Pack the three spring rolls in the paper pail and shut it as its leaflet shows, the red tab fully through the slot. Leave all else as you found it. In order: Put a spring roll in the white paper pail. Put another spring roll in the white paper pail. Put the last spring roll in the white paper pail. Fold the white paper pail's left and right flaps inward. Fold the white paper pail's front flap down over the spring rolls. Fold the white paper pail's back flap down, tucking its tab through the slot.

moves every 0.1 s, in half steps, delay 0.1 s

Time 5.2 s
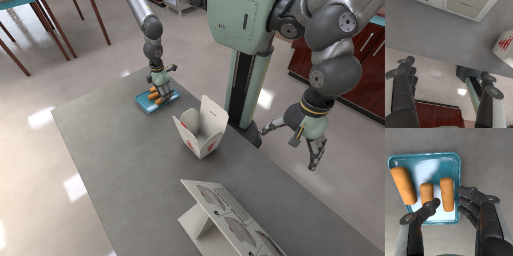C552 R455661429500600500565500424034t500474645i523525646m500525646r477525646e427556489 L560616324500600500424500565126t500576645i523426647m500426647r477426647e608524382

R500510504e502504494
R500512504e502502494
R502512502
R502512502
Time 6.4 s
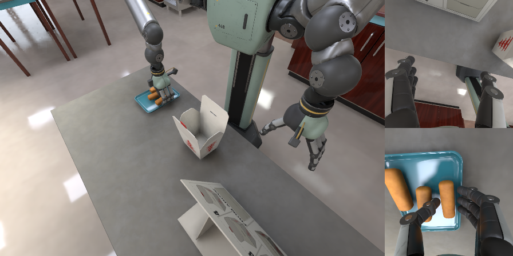C552 R455665429500600500565500424033t500474645i523525646m500525646r477525647e427558488 L560616324500600500424500565126t500576645i523426647m500426647r477426647e608524382

hold
R498500504r500499500
Rt500504500i500496500m500496500r500495500
R498500504
Rt500504500i500496500m500496500r500495500
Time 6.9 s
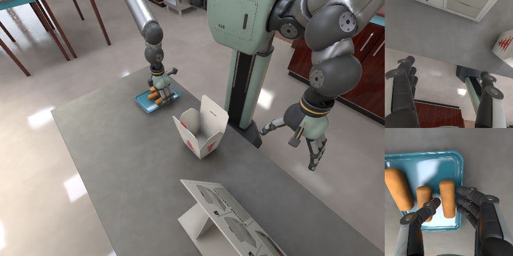C552 R455665429500600500565500424029t500476645i523523646m500522646r477521647e427558488 L560616324500600500424500565126t500576645i523426647m500426647r477426647e608524382

Rt500504500i500496500m500496500r500495500
Rt500499500i500496500m500496500r500500499
Rt500501500i500501500m500501500r500499500
Rt500504499i500500499m500500499r500498499
Rt500508497i500499499m500499499r500496499
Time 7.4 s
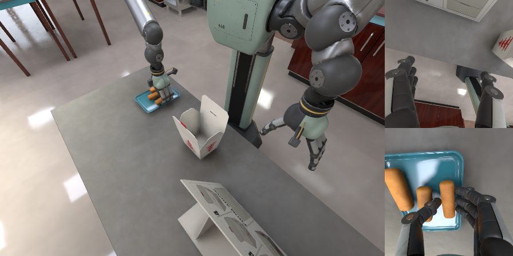C552 R455665429500600500565500424026t500476645i523520647m500520647r477520647e427558488 L560616324500600500424500565126t500576645i523426647m500426647r477426647e608524382

Rt500507498i500497499m500497499
Rr500496499
hold
R500496504r500496499
R500484502
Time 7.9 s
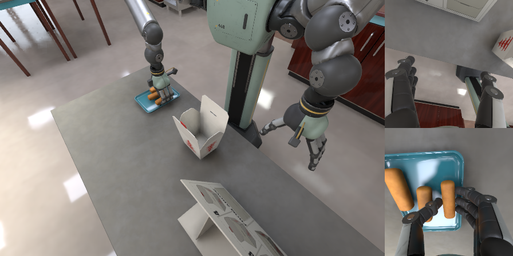C552 R455665429500600500565500424023t500479644i523520646m500520646r477519646e427558488 L560616324500600500424500565126t500576645i523426647m500426647r477426647e608524382

R500470502
R500454504
R500444504
R500434500
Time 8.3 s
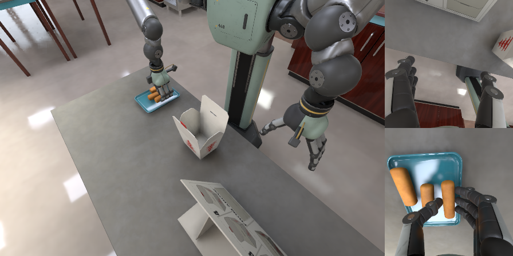C552 R455658429500600500565500424023t500479644i523520646m500520646r477519646e427553491 L560616324500600500424500565126t500576645i523426647m500426647r477426647e608524382

R502428496e515460509
R504426494e517458509
R503424492e517460509
R504424494500500500500e517464507
